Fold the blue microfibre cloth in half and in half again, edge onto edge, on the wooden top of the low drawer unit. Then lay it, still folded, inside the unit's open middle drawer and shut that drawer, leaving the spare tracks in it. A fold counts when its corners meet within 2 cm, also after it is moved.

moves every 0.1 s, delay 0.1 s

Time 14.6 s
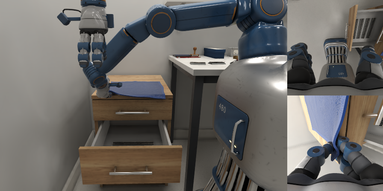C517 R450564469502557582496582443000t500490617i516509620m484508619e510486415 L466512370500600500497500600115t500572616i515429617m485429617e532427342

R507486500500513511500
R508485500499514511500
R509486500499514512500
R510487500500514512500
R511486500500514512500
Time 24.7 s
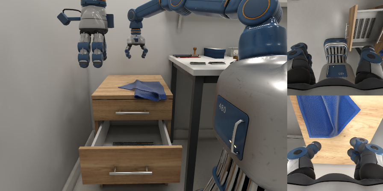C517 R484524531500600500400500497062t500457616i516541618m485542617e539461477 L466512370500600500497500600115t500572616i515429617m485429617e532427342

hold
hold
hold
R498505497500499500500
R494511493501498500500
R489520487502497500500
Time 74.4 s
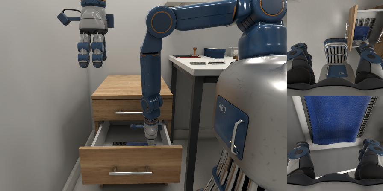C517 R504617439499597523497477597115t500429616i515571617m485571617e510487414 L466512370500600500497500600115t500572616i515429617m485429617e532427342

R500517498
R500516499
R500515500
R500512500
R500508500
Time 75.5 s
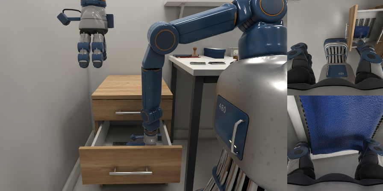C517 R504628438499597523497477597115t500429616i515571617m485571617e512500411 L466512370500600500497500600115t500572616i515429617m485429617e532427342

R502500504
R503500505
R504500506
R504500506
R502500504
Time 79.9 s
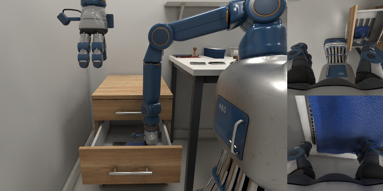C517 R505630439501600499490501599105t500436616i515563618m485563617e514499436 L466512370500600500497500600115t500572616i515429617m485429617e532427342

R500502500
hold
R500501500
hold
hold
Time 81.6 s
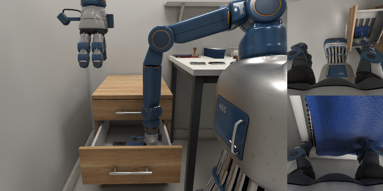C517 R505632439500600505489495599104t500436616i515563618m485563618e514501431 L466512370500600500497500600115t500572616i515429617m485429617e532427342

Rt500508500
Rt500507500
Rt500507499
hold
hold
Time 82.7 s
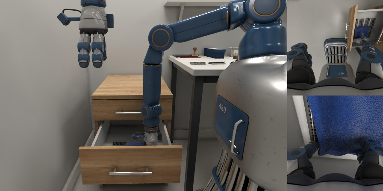C517 R505631439500600500490500599089t500452616i515563618m485563618e514500435 L466512370500600500497500600115t500572616i515429617m485429617e532427342

R500497501493500500500
R500497500493500500500
R500496501493500499500
R500497501494500499500
hold
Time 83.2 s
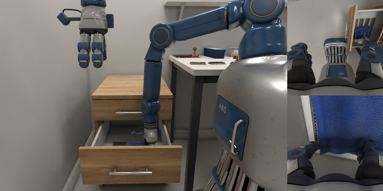C517 R505629440502599488490512599089t500452616i515563618m485563618e516498443 L466512370500600500497500600115t500572616i515429617m485429617e532427342

R500500500
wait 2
Rt500491500
hold
Rt500492500
Rt500493500
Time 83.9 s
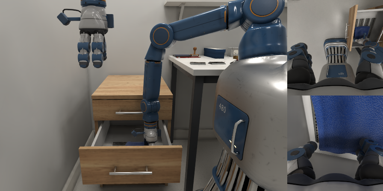C517 R504628440502599486490514599095t500446616i515563618m485563618e517498444 L466512370500600500497500600115t500572616i515429617m485429617e532427342

Rt500494500
Rt500495500
Rt500495500
hold
hold
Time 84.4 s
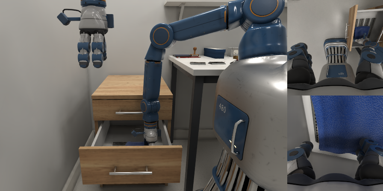C517 R504629440502599486490514599103t500438616i515563618m485563618e517498444 L466512370500600500497500600115t500572616i515429617m485429617e532427342

hold
R500502499504500501500
R501505499509500501500
R501507499511500501500
R500507499511500501500
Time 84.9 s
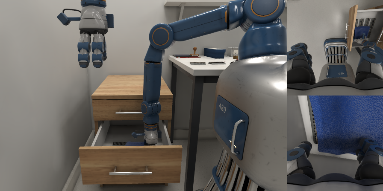C517 R505630439501600495490505599105t500435616i515563618m485563618e515499440 L466512370500600500497500600115t500572616i515429617m485429617e532427342

R500506499511500501500
R500505500510500501500
R501504500506500500500
hold
R500500500
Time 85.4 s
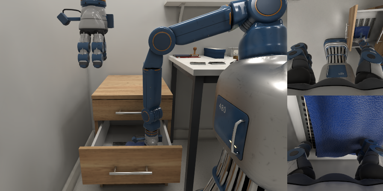C517 R505633439499599512490488599105t500435616i515563618m485563618e513502425 L466512370500600500497500600115t500572616i515429617m485429617e532427342

hold
R500500500t500505500
Rt500510502
Rt500510501
Rt500509501
Rt500510500
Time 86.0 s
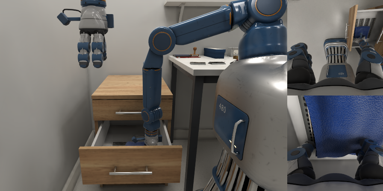C517 R505633439500599512490488599098t500443617i515563618m485563618e513502425 L466512370500600500497500600115t500572616i515429617m485429617e532427342

hold
Rt500507499
Rt500505498
hold
hold
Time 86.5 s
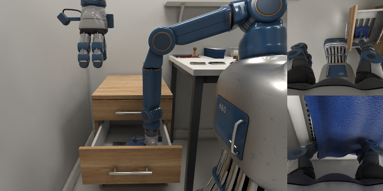C517 R505633439500599512490488599087t500453616i515563618m485563618e513502425 L466512370500600500497500600115t500572616i515429617m485429617e532427342

Rt500499500
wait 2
R500498500496500500500
R500496500493500500500
R500496500492500500500
R500496500492500499500
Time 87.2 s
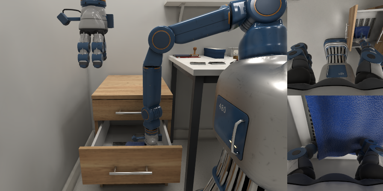C517 R505632439500600507490493599087t500454616i515563618m485563618e513501430 L466512370500600500497500600115t500572616i515429617m485429617e532427342

R500496501491500499500
R500496501491500499500
R500496501492500499500
R500496500492500499500
R500497501495500500500
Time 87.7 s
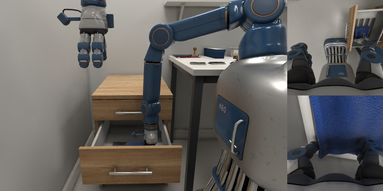C517 R505629439502600492490508599087t500454616i515563618m485563618e516499441 L466512370500600500497500600115t500572616i515429617m485429617e532427342

hold
hold
R500497499t500488500i500493500m500493500
R500492497t500482500i500498500m500498500
R500486493m500500499
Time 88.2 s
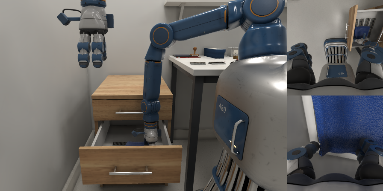C517 R505628440502599488490513599088t500452616i515562618m485562618e516498444 L466512370500600500497500600115t500572616i515429617m485429617e532427342

R500481491500499500500i500503500m500503500
R499475492501496500500
R497471496503493501500
R495467501505488501500
R494465505507485501500
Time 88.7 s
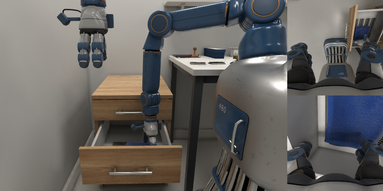C517 R504618436502599489486511598104t500436616i515563618m485563617e514486442 L466512370500600500497500600115t500572616i515429617m485429617e532427342

R494469505506484502500
R495475505504483501500
R496485504503483501500
R497493502501483500500
R498496502500482500500
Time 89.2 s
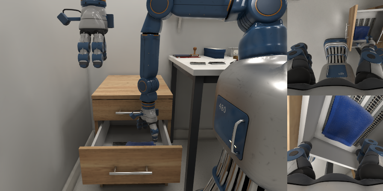C517 R501602438500600499457501590105t500436616i515563618m485563618e512471435 L466512370500600500497500600115t500572616i515429617m485429617e532427342

R498496502500482500500
R499497501500483500500
R498497501500483500500
R498497502500482500500
R498496502500482500500
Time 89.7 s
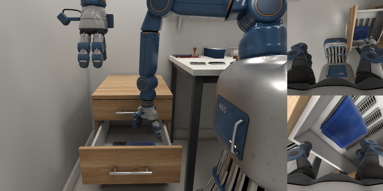C517 R500600439500600500427501569105t500436616i515563618m485563618e512469435 L466512370500600500497500600115t500572616i515429617m485429617e532427342

R498496502500483500500
R498497501500483500500
R498497501500482500500
R499496502500482500500
R499496502500483500500
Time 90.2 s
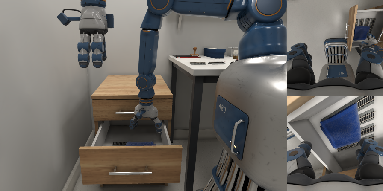C517 R499598440500600500410501543105t500436616i515563618m485563618e513468435 L466512370500600500497500600115t500572616i515429617m485429617e532427342

R498497501500483500500
R498497501500482500500
R498497502500483500500
R499497502500486500500
R499498501500490500500
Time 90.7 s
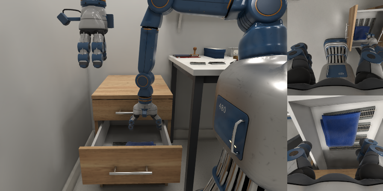C517 R498597441501600500400501507105t500436616i515563618m485563618e513467437 L466512370500600500497500600115t500572616i515429617m485429617e532427342

R500499500500495500500
hold
hold
R501511501500500502500
R501524501500500503500
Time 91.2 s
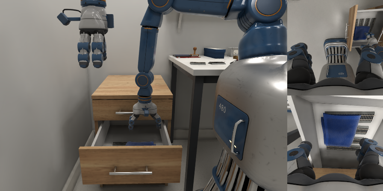C517 R497596441501600500400501497105t500436616i515563618m485563618e513466437 L466512370500600500497500600115t500572616i515429617m485429617e532427342

R502537502500500505500
R501545503500500506500
R502546502499500506500
R502541501499500505500
R501531501500500503500
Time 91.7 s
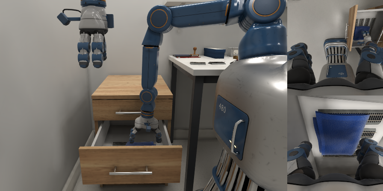C517 R498616442492600499400492497105t500436616i515563618m485563618e514486441 L466512370500600500497500600115t500572616i515429617m485429617e532427342

R501522501
R501517500500500501500
R500516500
R500513500
R501509500
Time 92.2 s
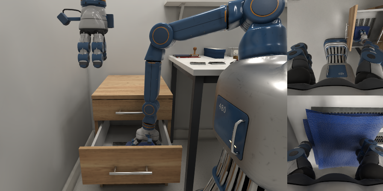C517 R498630443489599499401489497105t500436616i515563618m485563618e516499442 L466512370500600500497500600115t500572616i515429617m485429617e532427342

R500504500
hold
hold
Rt500506501
Rt500511502
hold
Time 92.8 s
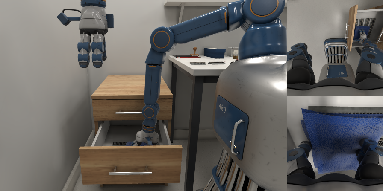C517 R498632443489599499401489497104t500437616i515563618m485563618e517502442 L466512370500600500497500600115t500572616i515429617m485429617e532427342

Rt500509501
Rt500507500
Rt500505499
Rt500505499
Rt500504499
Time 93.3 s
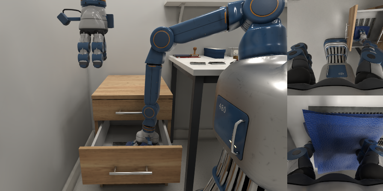C517 R498632443489599499401489497091t500449617i515563618m485563618e517502442 L466512370500600500497500600115t500572616i515429617m485429617e532427342

Rt500503499
hold
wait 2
R500498500500500496500
R500496500500500492500
R500495500501500491500
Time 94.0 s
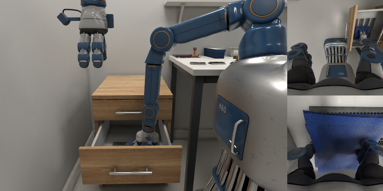C517 R498632443491600499400491497087t500453616i515563618m485563618e517502441 L466512370500600500497500600115t500572616i515429617m485429617e532427342

R500495500501500491500
R499495500500500491500
R499495500500500491500
R500497500500500494500
R500499500
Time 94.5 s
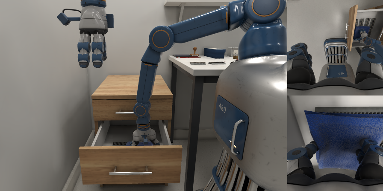C517 R498629443508600500400508497087t500453616i515563618m485563618e515501436 L466512370500600500497500600115t500572616i515429617m485429617e532427342

hold
hold
R501496500500500505500t500505500i500496500m500495500
R501493500500500510500
R502494500500500507500t500505500i500496500
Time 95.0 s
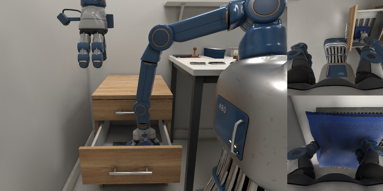C517 R498628443504600500400504497084t500455616i515561618m485561618e515500437 L466512370500600500497500600115t500572616i515429617m485429617e532427342

R503497500t500505500i500496500m500495500
Rt500505500i500496500m500495500
Rt500505500i500496500m500495500
Rt500505500i500496500m500495500
Rt500505500i500496500m500495500
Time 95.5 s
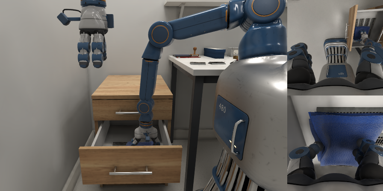C517 R499627443501600500400501497071t500462616i515556618m485554617e514497439 L466512370500600500497500600115t500572616i515429617m485429617e532427342

Rt500505500i500496500m500495500
Rt500506500i500496500m500495500
Rt500506500i500495500m500495500
Rt500506500m500495500
Rt500506500i500495500m500495500
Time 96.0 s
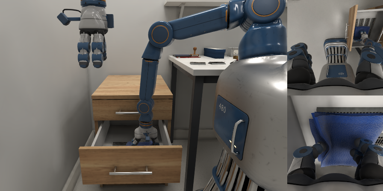C517 R499627443501600500400501497058t500469616i515551618m485548617e514497439 L466512370500600500497500600115t500572616i515429617m485429617e532427342

Rt500506500i500495500m500495500
Rt500506500i500495500m500495500
Rt500506500i500495500m500495500
Rt500506500i500495500m500495500
Rt500506500i500495500m500495500
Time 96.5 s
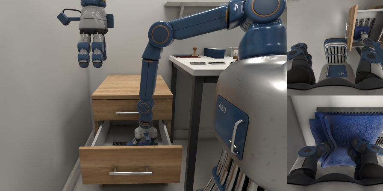C517 R499627443501600500400501497042t500478616i515544618m485541617e514497438 L466512370500600500497500600115t500572616i515429617m485429617e532427342

Rt500506500i500495500m500495500
Rt500506500i500495500m500495500
Rt500506500i500495500m500495500
Rt500506499i500495500m500495500
Rt500506499i500495500m500495500
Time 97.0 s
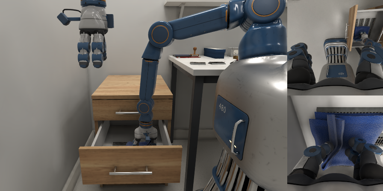C517 R499627443501600500400501497029t500485617i515538618m485535617e514497438 L466512370500600500497500600115t500572616i515429617m485429617e532427342

Rt500506500i500494500m500495500
Rt500505500i500495500m500495500
Rt500506500i500494500m500495500
Ri500494500m500495500
Ri500494500m500495500
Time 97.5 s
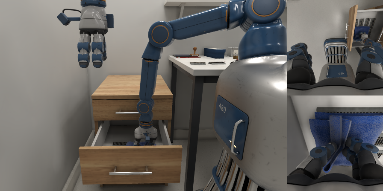C517 R499627443501600500400501497013t500493617i515530618m485528618e514497438 L466512370500600500497500600115t500572616i515429617m485429617e532427342

Ri500494500m500495500
Ri500494500m500494500
Ri500494500m500494500
Ri500494500m500494500
Ri500494500m500494500
